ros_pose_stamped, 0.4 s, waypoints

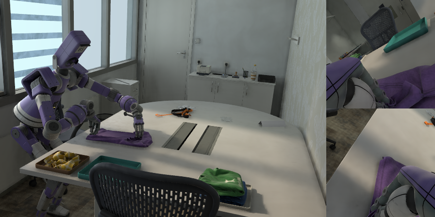R 327 -5 28, -4 -17 -98, 20 97 -17, 0, tips 13 45 125, 23 51 126, 3 47 125, -13 47 122. L 634 51 38, 18 -32 -93, -47 80 -37, 0, tips 14 -39 125, 21 -50 125, 4 -48 125, -12 -47 122. Base. Camera 1359 -1879 782, -27 93 -26, 95 29 6
right_pose: {position: {x: 0.3275, y: -0.0051, z: 0.0283}, orientation: {x: -0.100, y: -0.991, z: 0.087, w: 0.011}}
right_gripper: {position: 0.0000}
right_thumb: {thumb_x: 0.0131, thumb_y: 0.0454, thumb_z: 0.1245}
right_index: {index_x: 0.0230, index_y: 0.0512, index_z: 0.1260}
right_middle: {middle_x: 0.0033, middle_y: 0.0466, middle_z: 0.1252}
right_ring: {ring_x: -0.0127, ring_y: 0.0469, ring_z: 0.1217}
left_pose: {position: {x: 0.6336, y: 0.0506, z: 0.0376}, orientation: {x: -0.256, y: 0.948, z: -0.184, w: 0.047}}
left_gripper: {position: 0.0000}
left_thumb: {thumb_x: 0.0141, thumb_y: -0.0386, thumb_z: 0.1248}
left_index: {index_x: 0.0212, index_y: -0.0495, index_z: 0.1254}
left_middle: {middle_x: 0.0035, middle_y: -0.0479, middle_z: 0.1249}
left_ring: {ring_x: -0.0125, ring_y: -0.0470, ring_z: 0.1217}
base: {forward: 0.0000, left: 0.0000, turn_left: 0.000}

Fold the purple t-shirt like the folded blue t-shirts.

right_pose: {position: {x: 0.3273, y: -0.0037, z: 0.0273}, orientation: {x: -0.100, y: -0.991, z: 0.086, w: 0.010}}
right_thumb: {thumb_x: 0.0189, thumb_y: 0.0739, thumb_z: 0.1106}
right_index: {index_x: 0.0184, index_y: 0.0302, index_z: 0.1162}
right_middle: {middle_x: 0.0051, middle_y: 0.0378, middle_z: 0.1202}
right_ring: {ring_x: -0.0126, ring_y: 0.0475, ring_z: 0.1217}
left_pose: {position: {x: 0.6338, y: 0.0556, z: 0.0346}, orientation: {x: -0.256, y: 0.948, z: -0.183, w: 0.048}}
left_thumb: {thumb_x: 0.0184, thumb_y: -0.0685, thumb_z: 0.1110}
left_index: {index_x: 0.0192, index_y: -0.0309, index_z: 0.1165}
left_middle: {middle_x: 0.0047, middle_y: -0.0402, middle_z: 0.1205}
left_ring: {ring_x: -0.0124, ring_y: -0.0474, ring_z: 0.1219}
